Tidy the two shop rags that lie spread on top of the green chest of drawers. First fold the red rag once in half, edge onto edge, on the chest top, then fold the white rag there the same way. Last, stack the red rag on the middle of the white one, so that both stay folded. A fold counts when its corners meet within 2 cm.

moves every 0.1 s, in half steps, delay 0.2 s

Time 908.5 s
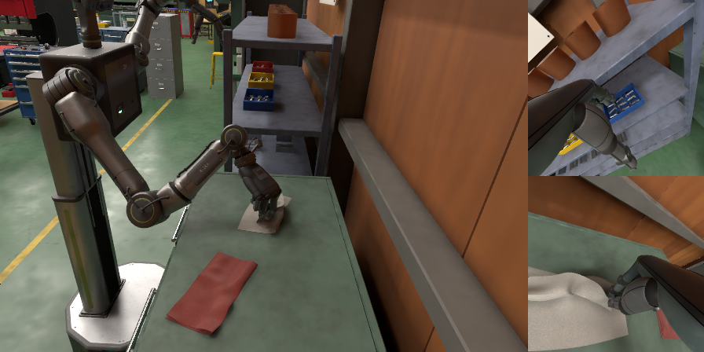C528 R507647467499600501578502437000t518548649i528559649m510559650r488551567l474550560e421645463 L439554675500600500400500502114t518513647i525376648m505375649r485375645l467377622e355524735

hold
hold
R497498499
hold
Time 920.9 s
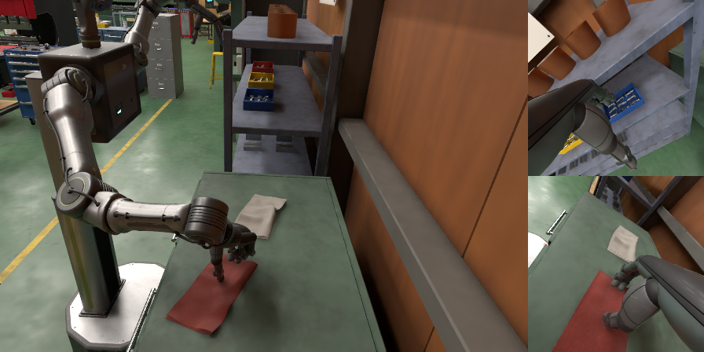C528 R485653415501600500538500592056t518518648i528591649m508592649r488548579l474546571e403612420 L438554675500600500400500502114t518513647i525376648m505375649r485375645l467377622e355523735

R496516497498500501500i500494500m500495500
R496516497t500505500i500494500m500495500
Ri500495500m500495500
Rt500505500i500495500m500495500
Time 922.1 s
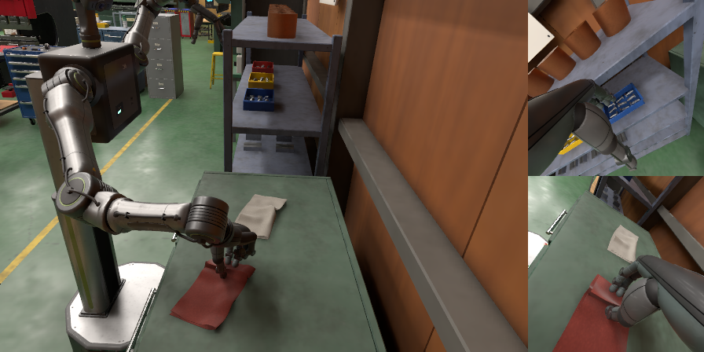C528 R485653415501600500538500592026t517532648i528575649m508575649r488548579l474546571e403612420 L439554675500600500400500502114t518513647i525376648m505375649r485375645l467377622e354523735

Rt500504501i500497501m500496501
Rt500505500i500496500m500495500
Rt501506500i500496500m500495500
Rt501503499i500496500m500495500
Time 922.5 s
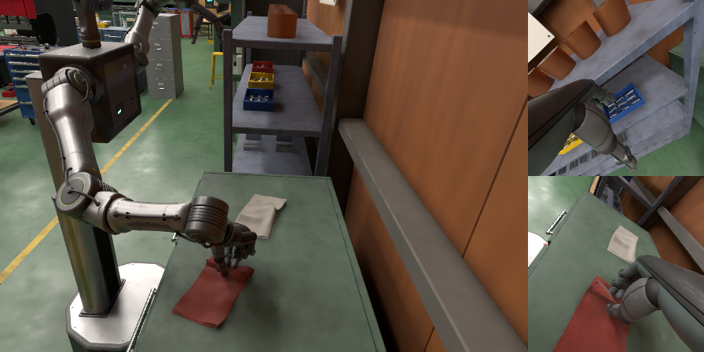C528 R485653415501600500538500592016t517536649i528570649m507570649r488548579l474546571e403612420 L438554675500600500400500502114t518513647i525376648m505375649r485375645l467377622e354523735

Ri500496500m500495500
Ri500495500m500500499
Rt501510498i500498499m500498498r500500499
R496516495t501517496i499497498m499495497r500500497l501501497
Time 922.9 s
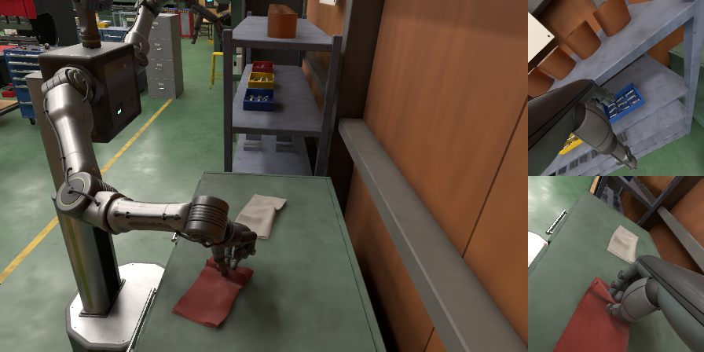C528 R485653415501600500538500592013t518535649i528566649m508566649r488548579l474546571e403612420 L438554675500600500400500502114t518513647i525376648m505375649r485375645l467377622e354523735

Rt502521494i499495497m499493497r500500496
Rl501501497
R497516499t501516495r500500496l501501497
hold
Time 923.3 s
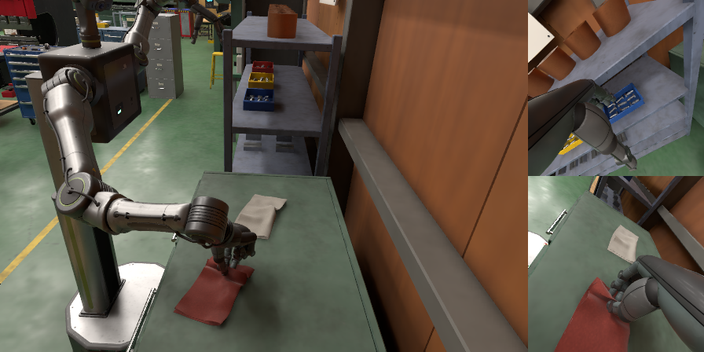C528 R485653415501600500538500592005t519541648i528566648m507563647r488548576l475547568e403612420 L438554675500600500400500502114t518513647i525376648m505375649r485375645l467377622e354523735

Rr500500497l500500497
R497518499r500501497l500500497
Rr500501497
Rr500501497l500501497
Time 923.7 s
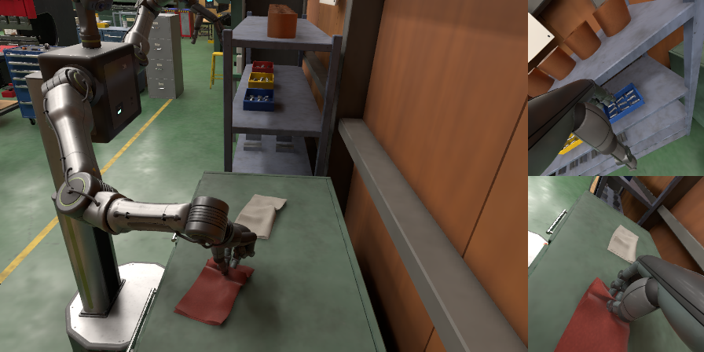C528 R485653415501600499538500592005t519541648i528565648m507563647r489548572l475548565e403612420 L438554675500600500400500502114t518513647i525376648m505375649r485375645l467377622e355523735

Rr499501497
R497516499
Rr499502499l500501499
R497518499r500502499
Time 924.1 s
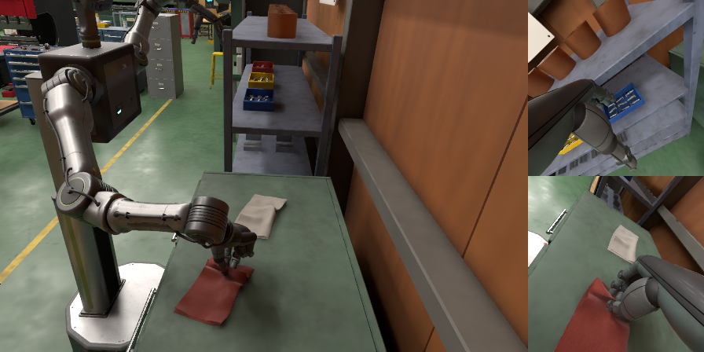C528 R485653415501600499538500592005t519541648i528565648m507563647r488549568l474549561e403612420 L438554675500600500400500502114t518513647i525376648m505375649r485375645l467377622e355523735

hold
Rr500501499
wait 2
R497498499t501523492i498491497m500493497
R496490497504500500500t502525490i498490496m500491496
R496468497506500499500t501524491i498491497
R496440495508500498500t501523491i498491497m499490496
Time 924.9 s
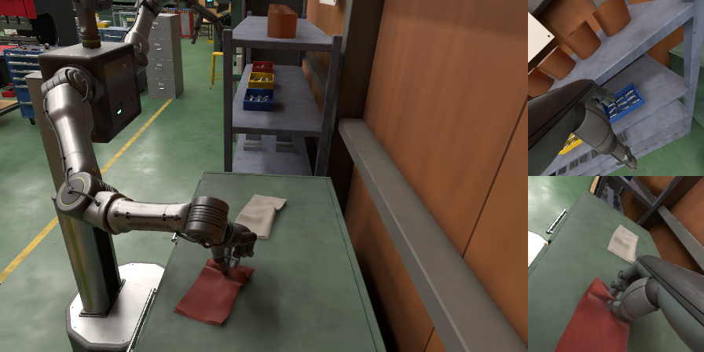C528 R485653415500600499538500592002t520543647i528564648m507563647r488551567l474550560e403612420 L438554675500600500400500502114t518513647i525376648m505375649r485375645l467377622e354523735

R491412491510500498500t501523491
R489394485511500495500t501524490i498490496
R489386485513500494500m499490495
R491386486514500493500i498490496
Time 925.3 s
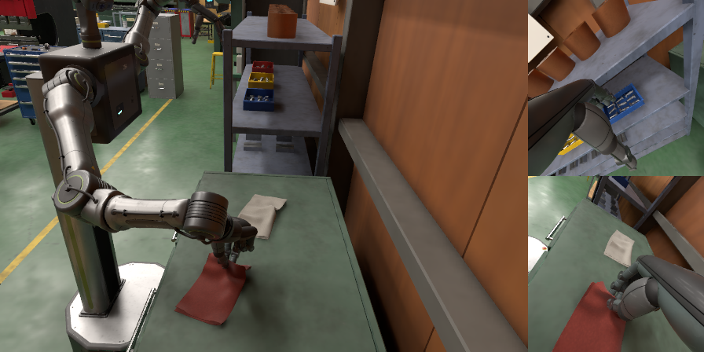C528 R485646414501600504538496592000t520545647i527563648m508561647r488551567l474550560e403608418 L439553674500600500400500502114t518513647i525376648m505375649r485375645l467377622e354523735

R496386495514500496500
R499388507510498498500t501525490
R506390526506498499500
R512400545504496498500i498489496
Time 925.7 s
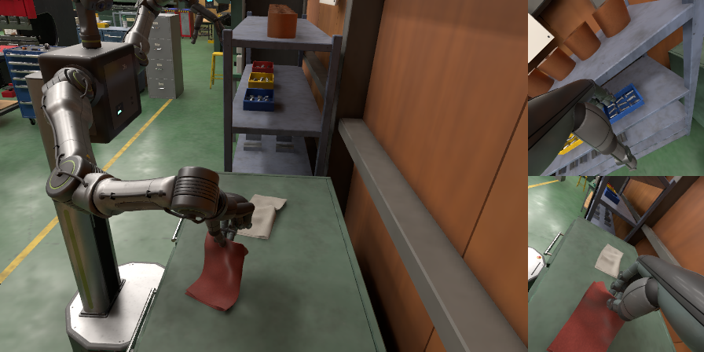C528 R484627412505599511538488592000t520545647i527563648m508561647r488551567l474550560e404598415 L439553674500600500400500502114t518513647i525376648m505375649r485375645l467377622e355523735

R519420568502496499500
R524444588498494501500
R528468602496494502500
R531484609496492502500
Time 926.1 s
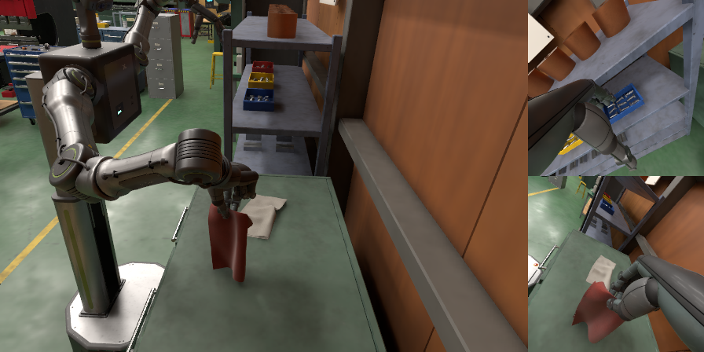C528 R486610417505599514536485592000t520545647i528563648m508561647r488551567l474550560e407591415 L439553674500600500400500502114t518513647i525376648m505375649r485375645l467377622e354523735

R531492609496494502500
R530494607496494502500
R526494594496494502500
R521494578
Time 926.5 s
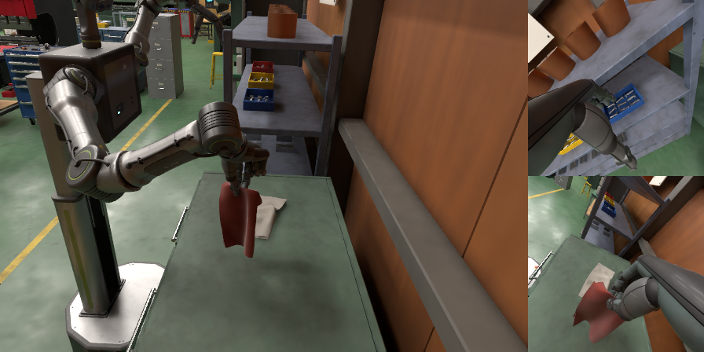C528 R491606435503599511533488594000t520545647i528563648m508561647r488551567l474550560e413594420 L439553674500600500400500502114t518513647i525376648m505375649r485375645l467377622e354523735

R514496558498496501500
R508498540
R504498522
hold
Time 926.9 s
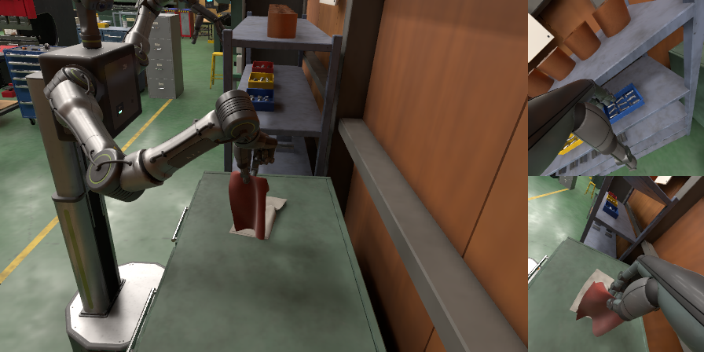C528 R496606449502600509530490595000t520545647i528563648m508561647r488551567l474550560e420598426 L439554674500600500400500502114t518513647i525376648m505375649r485375645l467377622e355523735

hold
hold
hold
hold
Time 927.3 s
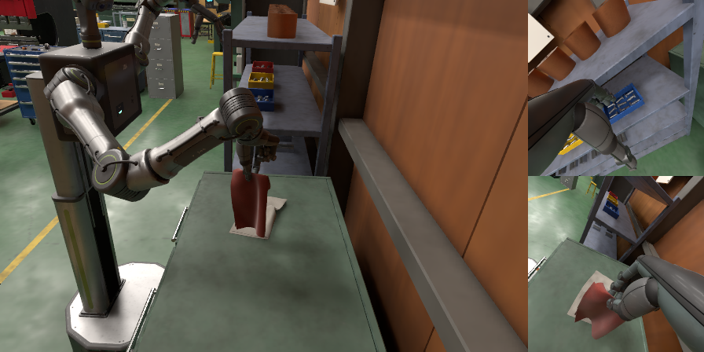C528 R497606451502600509530491595000t520545647i528563648m508561647r488551567l474550560e422599427 L439553674500600500400500502114t518513647i525376648m505375649r485375645l467377622e355524735

hold
hold
hold
hold
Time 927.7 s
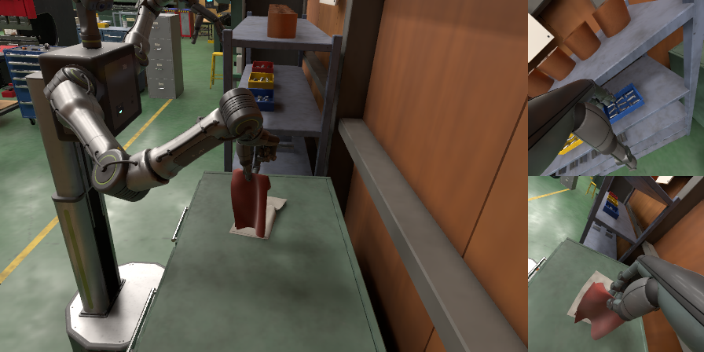C528 R497606451502600509530491595000t520545647i528563648m508561647r488551567l474550560e422599427 L439553674500600500400500502114t518513647i525376648m505375649r485375645l467377622e355524735

hold
hold
hold
hold
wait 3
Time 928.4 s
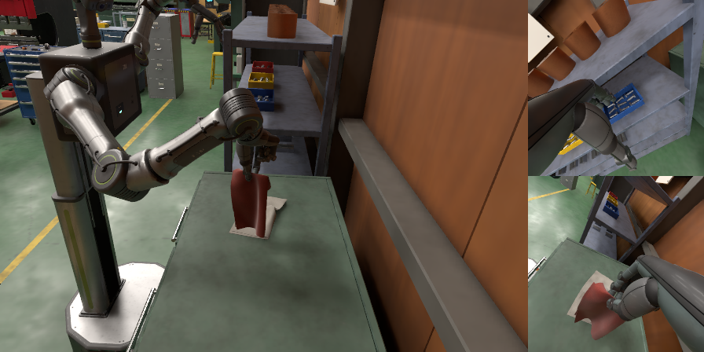C528 R497606451502600509530491595000t520545647i528563648m508561647r488551567l474550560e422599427 L439553674500600500400500502114t518513647i525376648m505375649r485375645l467377622e355524735

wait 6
R499506507497500499500
R501516515
R506526537493500499500
R513530556491500500500
R520530575489500501500
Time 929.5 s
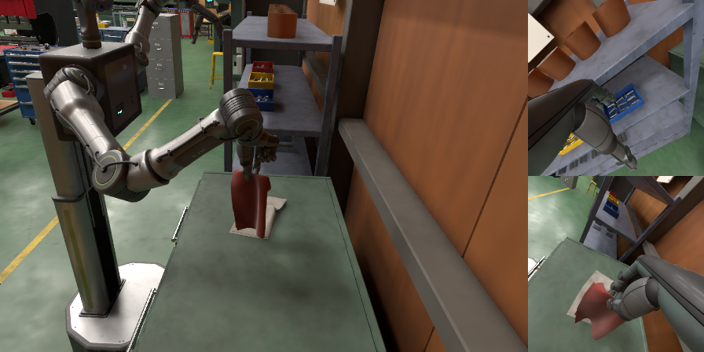C528 R497607452502600508530491595000t520545647i528563648m508561647r488551567l474550560e422599427 L439553674500600500400500502114t518513647i525376648m505375649r485375645l467377622e355524735

R523530582492500502500
R525530586492500502500
R521534583494500501500
R520540579492500502500
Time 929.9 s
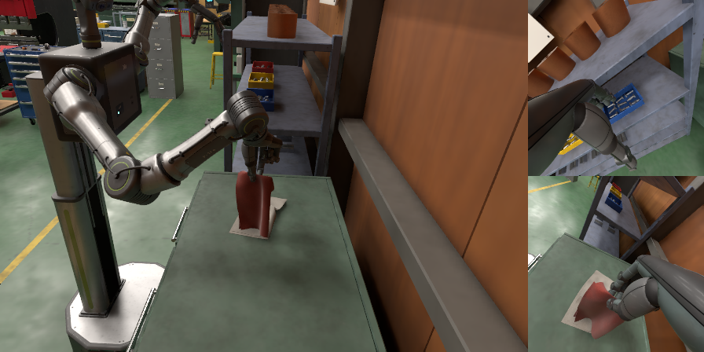C528 R500612462502600503530497595000t520545647i528563648m508561647r488551567l474550560e426605434 L439553674500600500400500502114t518513647i525376648m505375649r485375645l467377622e354523735

R519548573493500503500
R519554568493500503500
R517560565494500501500
R515566559496500500500
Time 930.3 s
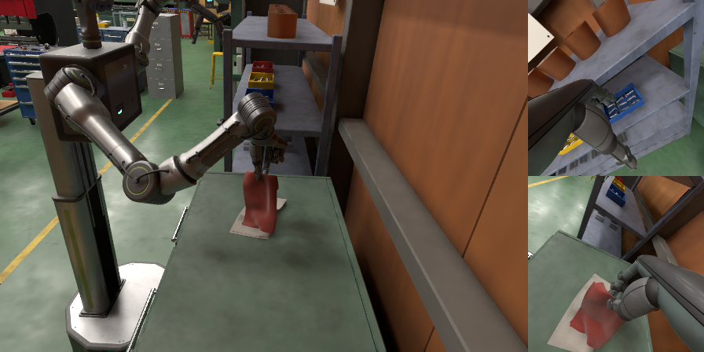C528 R504619476500600498530501595000t520545647i528563648m508561647r488551567l474550560e433613444 L439554674500600500400500502114t518513647i525376648m505375649r485375645l467377622e354523735

R514570553
R511566543502500499500
R508560536
R506548526
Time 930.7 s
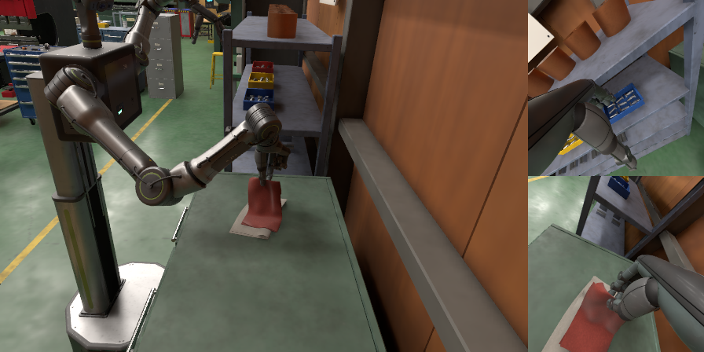C528 R507630486499600495530505595000t520545647i528563648m508561647r488551567l474550560e435621453 L439554675500600500400500502114t518513647i525376648m505375649r485375645l467377622e355524735

R502536519
hold
hold
R497500499
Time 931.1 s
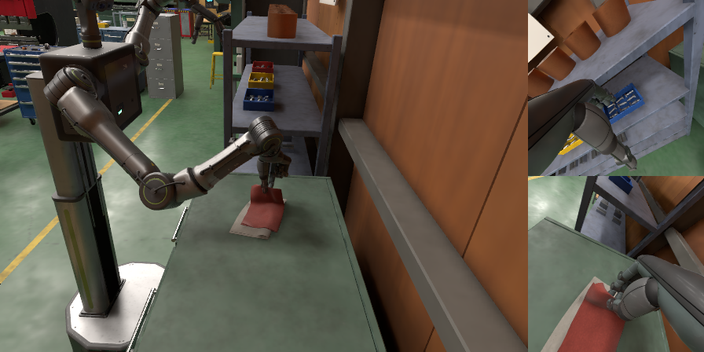C528 R509639491499600496530504595000t520545647i528563648m508561647r488551567l474550560e435627458 L439554675500600500400500502114t518513647i525376648m505375649r485375645l467377622e355524735

hold
hold
hold
hold
R496500497
